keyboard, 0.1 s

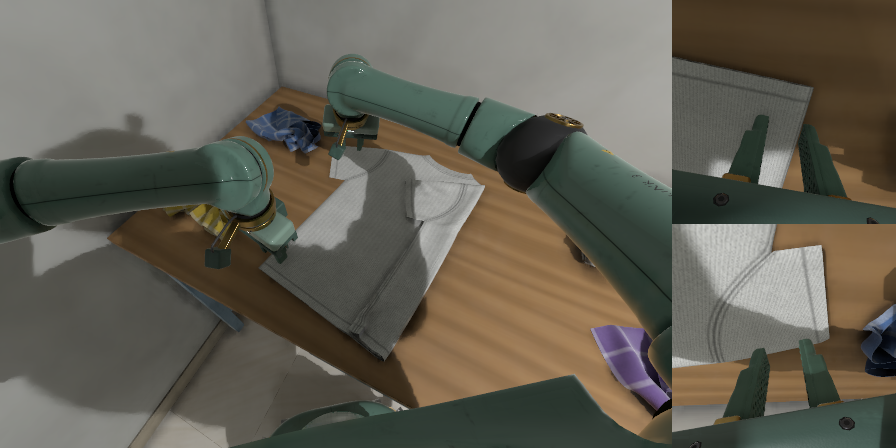R 37 424 531, 6 91 42, -99 1 12, 28. L -116 441 249, 3 100 5, -80 0 60, 28. Base. Head -10 55. Camera 1278, 0 82 57, 100 0 0

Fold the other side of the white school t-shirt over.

R> a6 f8 w8 L> a1 f4 s1
